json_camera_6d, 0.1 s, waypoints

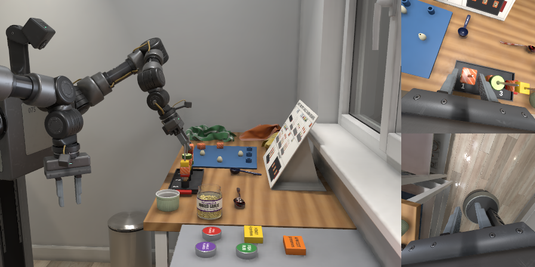R -346 177 1124, 0 98 21, -89 10 -45, 32. L -47 46 1616, 53 83 14, -7 21 -98, 45. Base. Camera 511, 0 -98 -21
{"right": {"position": [-0.346, 0.177, 1.124], "rotation": [0.456, 0.187, -0.870, -0.890, 0.099, -0.445], "gripper": 0.032}, "left": {"position": [-0.047, 0.046, 1.616], "rotation": [0.844, -0.509, -0.168, -0.067, 0.210, -0.975], "gripper": 0.045}, "base": [0.000, 0.000, 0.000]}

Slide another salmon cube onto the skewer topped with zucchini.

{"right": {"position": [-0.347, 0.176, 1.124], "rotation": [0.456, 0.186, -0.871, -0.890, 0.095, -0.446], "gripper": 0.032}, "left": {"position": [-0.046, 0.001, 1.611], "rotation": [0.846, -0.507, -0.167, -0.068, 0.208, -0.976], "gripper": 0.045}, "base": [0.000, 0.000, 0.000]}
